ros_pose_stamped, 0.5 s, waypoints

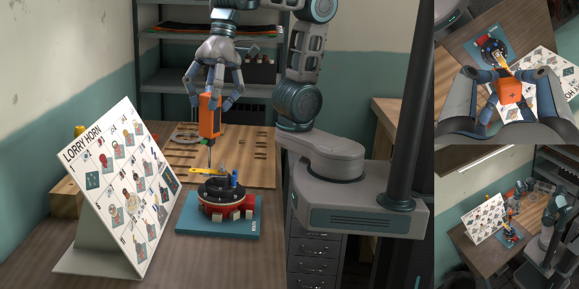R 395 117 287, 12 29 -95, 96 22 19, 49, tips 0 -34 156, 35 0 157, 0 34 157, -34 0 157. Base. Camera 260 1147 582, 11 -93 -36, -99 -12 2
pose: {position: {x: 0.3947, y: 0.1169, z: 0.2867}, orientation: {x: -0.605, y: -0.780, z: -0.153, w: 0.044}}
gripper: {position: 0.0489}
thumb: {thumb_x: 0.0000, thumb_y: -0.0335, thumb_z: 0.1559}
index: {index_x: 0.0347, index_y: 0.0000, index_z: 0.1568}
middle: {middle_x: 0.0000, middle_y: 0.0344, middle_z: 0.1567}
ring: {ring_x: -0.0344, ring_y: 0.0000, ring_z: 0.1567}
base: {forward: 0.0000, left: 0.0000, turn_left: 0.000}

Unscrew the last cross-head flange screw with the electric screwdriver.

pose: {position: {x: 0.3945, y: 0.1176, z: 0.2756}, orientation: {x: -0.605, y: -0.780, z: -0.154, w: 0.044}}
gripper: {position: 0.0339}
thumb: {thumb_x: 0.0000, thumb_y: -0.0037, thumb_z: 0.1410}
index: {index_x: -0.0113, index_y: 0.0040, index_z: 0.1278}
middle: {middle_x: 0.0000, middle_y: -0.0117, middle_z: 0.1277}
ring: {ring_x: 0.0117, ring_y: 0.0000, ring_z: 0.1276}
base: {forward: 0.0001, left: 0.0000, turn_left: 0.000}
